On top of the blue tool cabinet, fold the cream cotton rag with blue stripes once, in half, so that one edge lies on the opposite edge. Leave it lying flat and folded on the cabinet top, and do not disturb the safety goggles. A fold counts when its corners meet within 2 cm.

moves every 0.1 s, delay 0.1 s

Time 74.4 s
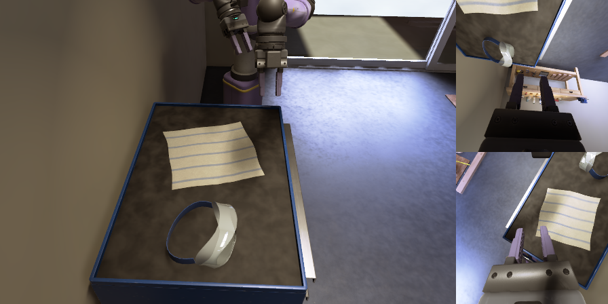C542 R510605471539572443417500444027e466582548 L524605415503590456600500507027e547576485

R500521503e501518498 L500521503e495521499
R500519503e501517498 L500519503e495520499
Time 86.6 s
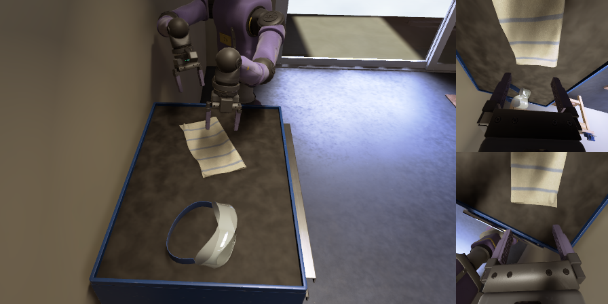C542 R468642482520592467415500447066e444612551 L495640429491597477599512512068e525622482

R491524467487519495492
R491531469488518495500
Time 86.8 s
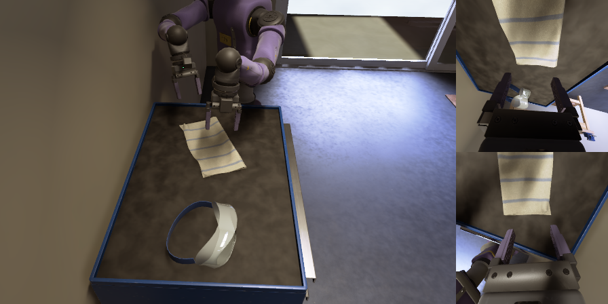C542 R467646475519588457409499459054e445615550 L495640429491597477599512512068e525622482

R492534476490515496492
R496528487493510498500
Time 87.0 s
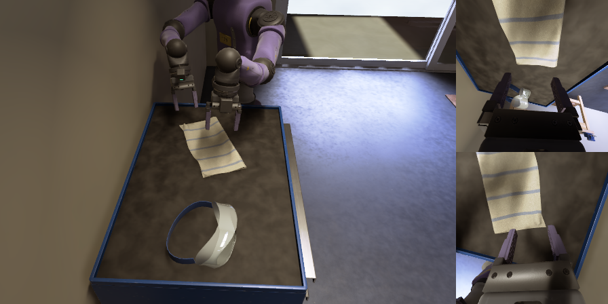C542 R465654468516584448404500471046e448619549 L495640429491597477599512512068e525622482

R499519496496505499492
R500509501498502500500
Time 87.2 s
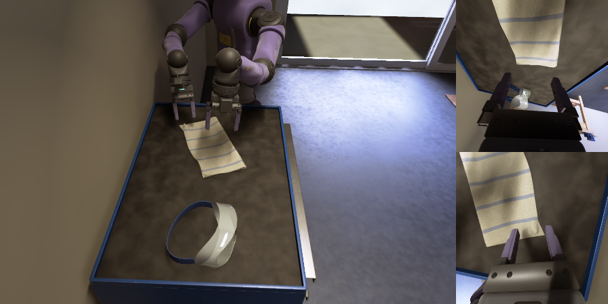C542 R464659465514582444403500477038e450623549 L495640429491597477599512512068e525622482

R500501503499501500492
hold
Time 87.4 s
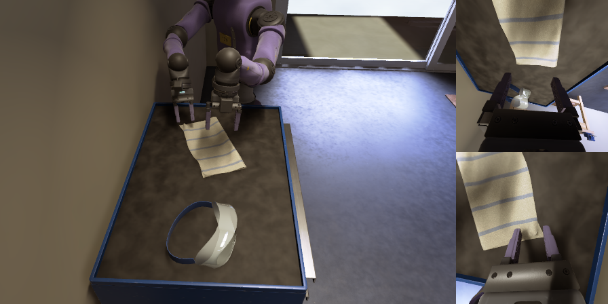C542 R464661465513581443402500478030e450624549 L495640429491597477599512512068e525622482

R500499503499500500496
hold
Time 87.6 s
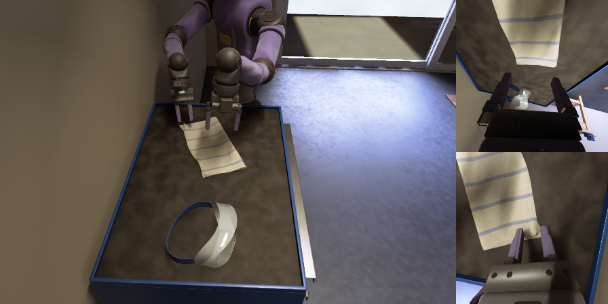C542 R464661465513581443402500478024e450625549 L495640429491597477599512512068e525622482

R501499503
R501500503
R499504503
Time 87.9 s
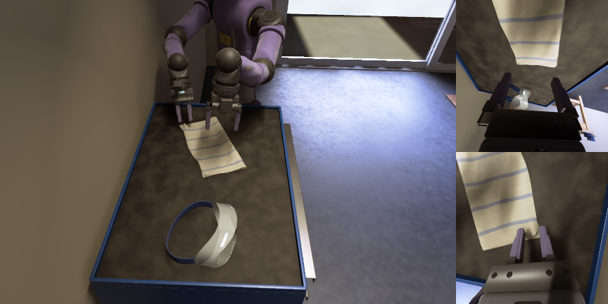C542 R464661465513581442402500478024e450625549 L495640429491597477599512512068e525622482

R498508502500500501500
R499508502
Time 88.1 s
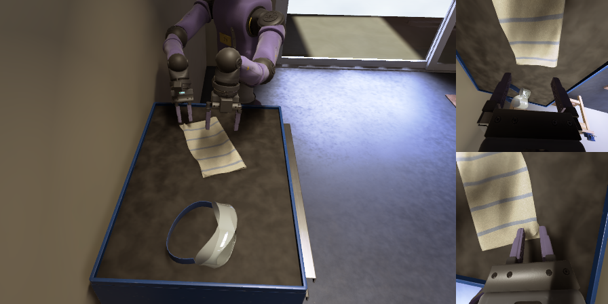C542 R464662465513581442402500478024e450625549 L495640429491597477599512512068e525622482

R500506503
hold
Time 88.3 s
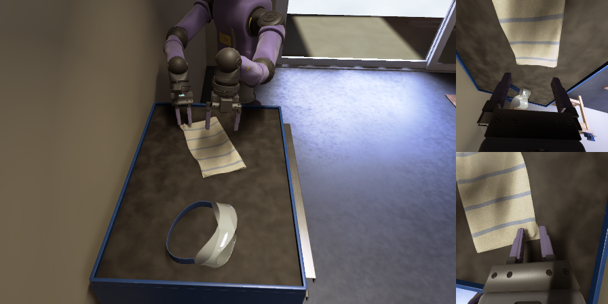C542 R463664465513581442402499478024e451626549 L495640429491597477599512512068e525622482

hold
R501499503500500500492
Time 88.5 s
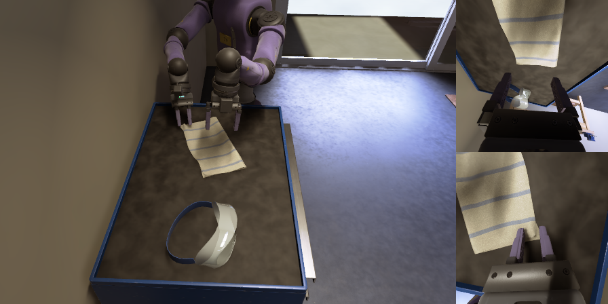C542 R463665465513581442402499478024e451626549 L495640429491597477599512512068e525622482

hold
R501499503500500500492
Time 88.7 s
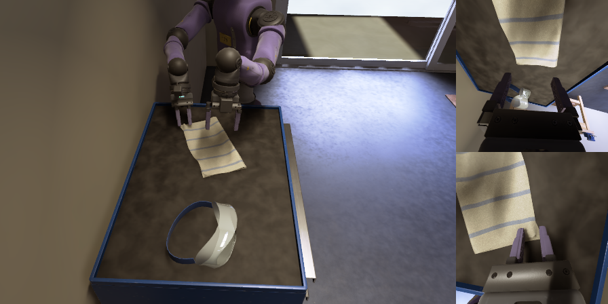C542 R463665465513581442402499478020e451626549 L495640429491597477599512512068e525622482

R500499503500500500493
R500498503500500500495
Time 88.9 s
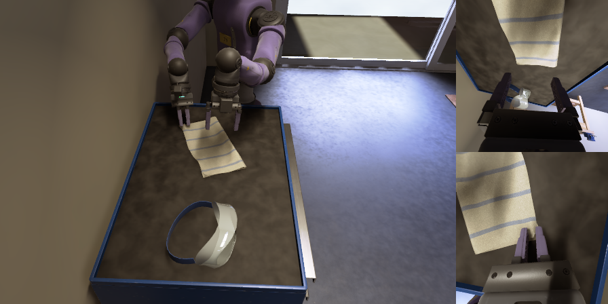C542 R463665465513581443402499478012e451626549 L495640429491597477599512512068e525622482

R501498503500500500497
R501499503500500500497
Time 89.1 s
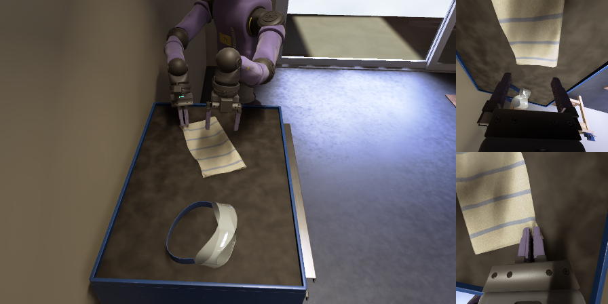C542 R463665465513581443402500478005e451626549 L495640429491597477599512512068e525622482

hold
R500498504
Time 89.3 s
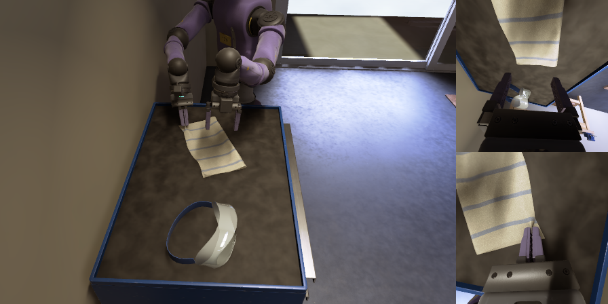C542 R463665465513581443402500478002e451626549 L495640429491597477599512512068e525622482

R499494503
R497491502
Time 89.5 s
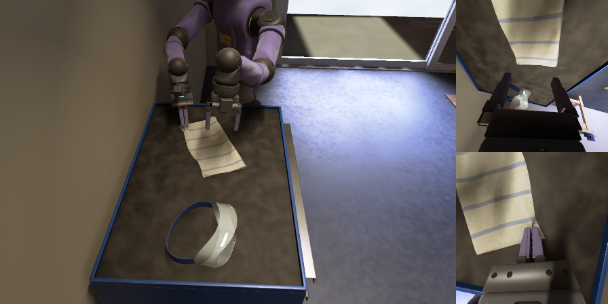C542 R463665465513581443402500478002e451626549 L495640429491597477599512512068e525622482

R494493502
R493497502
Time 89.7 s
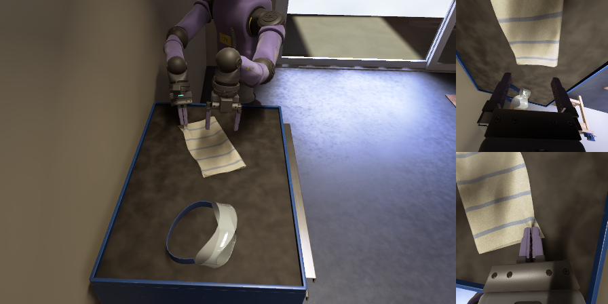C542 R462663465513581443402500478002e451625549 L495640429491597477599512512068e525622482

R494501503
R496503503
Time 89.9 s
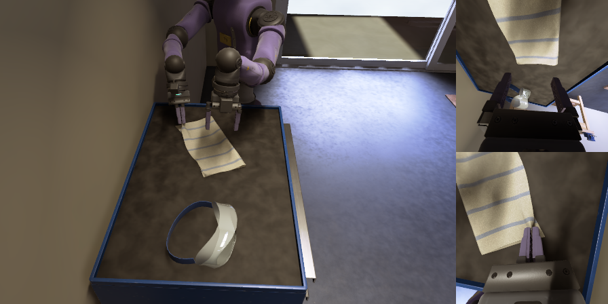C542 R461663464513581443402500478002e451625548 L495640429491597477599512512068e525622482

R498502503
hold
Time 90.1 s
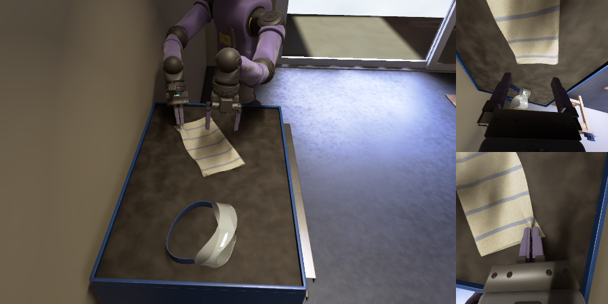C542 R459663464513581443402500478002e451625549 L494640429491597477599512512068e525622482

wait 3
R500498504
hold
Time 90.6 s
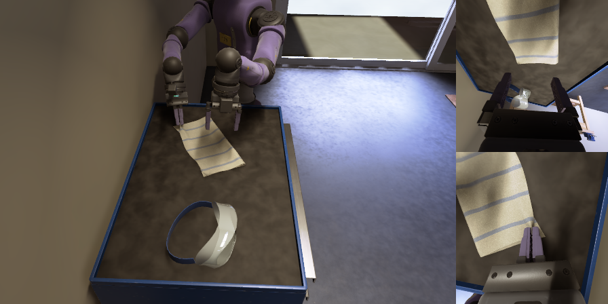C542 R459664464513581443402500478002e451625548 L495640429491597477599512512068e525622482

R501498504
hold
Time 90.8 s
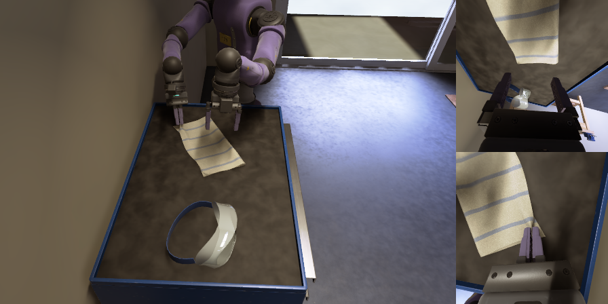C542 R459664464513581443402500478002e451625549 L495640429491597477599512512068e525622482

hold
R504494504
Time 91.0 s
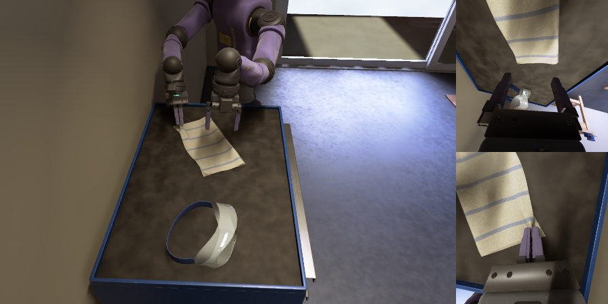C542 R459663464513581443402500478002e451625549 L495640429491597477599512512068e525622482

R508489504
R512489505
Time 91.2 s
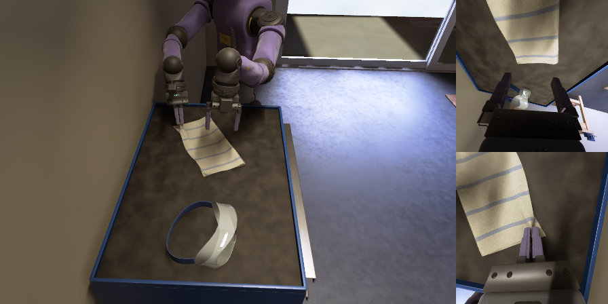C542 R460663465513581443402500478002e450625549 L495640429491597477599512512068e525622482

R517491506
R518495506e505504498
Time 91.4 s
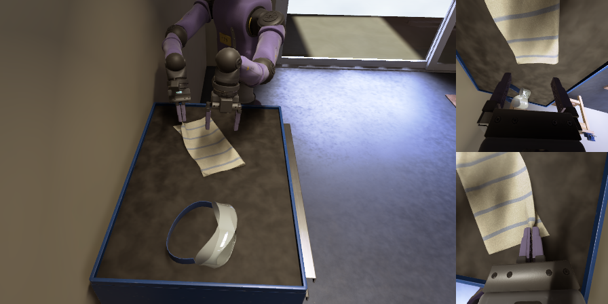C542 R462660465512581443402499478002e450624549 L495640429491597477599512512068e525622482

R517500505
R513504504
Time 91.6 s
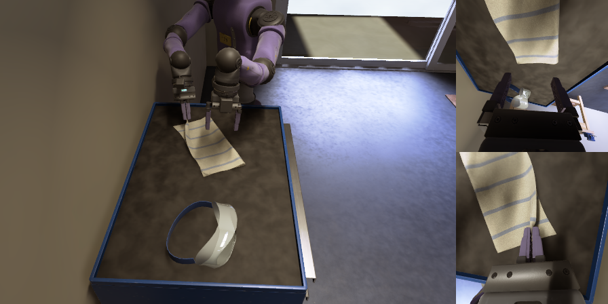C542 R466659466512581443402499478002e450625549 L495640429491597477599512512068e525622482

R509504504
R505502503
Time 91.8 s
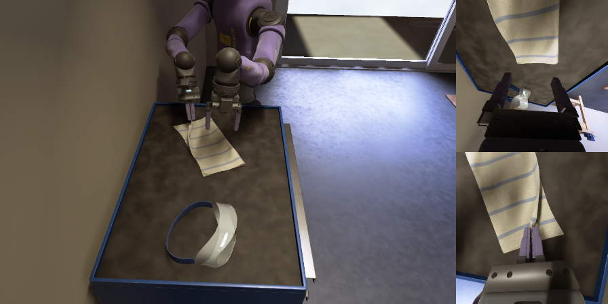C542 R469660466512581443402499478002e451626549 L495640429491597477599512512068e525622482

hold
hold
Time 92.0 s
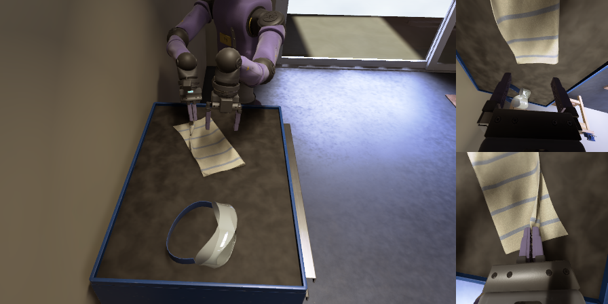C542 R470661466513581443402500478002e451626549 L495640429491597477599512512068e525622482

R501499503
R500499503
R495495502
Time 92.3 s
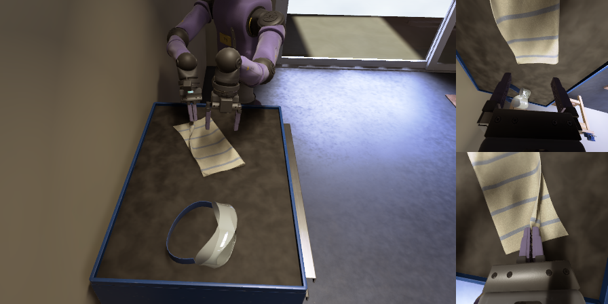C542 R471661466513581443402500478002e451626549 L495640429491597477599512512068e525622482

R489492501
R485494501
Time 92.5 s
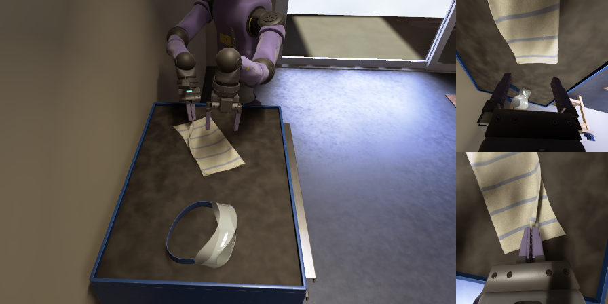C542 R469660466513581443402500478002e451626549 L495640429491597477599512512068e525622482

R482498501
R483504501
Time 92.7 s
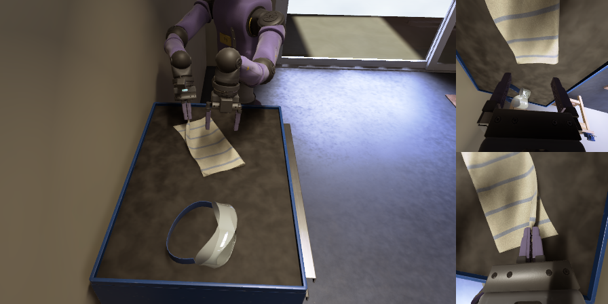C542 R465659465513581443402500478002e450625549 L495640429491597477599512512068e525622482

R486508501499501500524
R493505502
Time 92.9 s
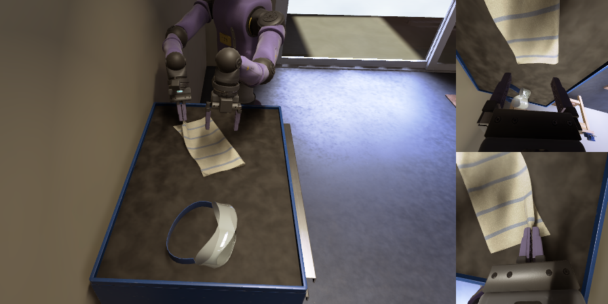C542 R461661465513581443402500478002e450625549 L494640429491597477599512512068e525622482

R498500503500500500500
R500499503
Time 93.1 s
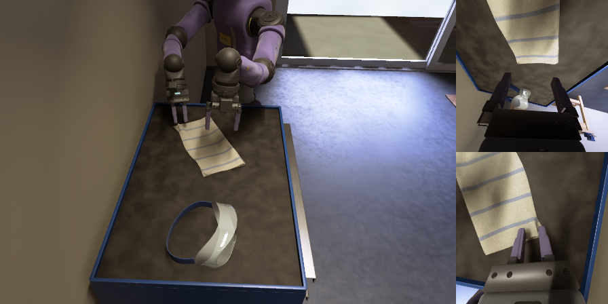C542 R460662465513581442402500478026e450625549 L494640429491597477599512512068e525622482

R501498503500500500519
R502491503
